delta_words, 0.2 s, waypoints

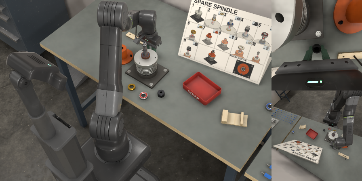R -37 1332 1299, 0 100 -1, -77 0 64, 29. Base. Camera 1349, -7 78 62, 100 9 0

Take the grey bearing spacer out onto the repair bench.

R right 0 tipaway 0 close 10 B500500500
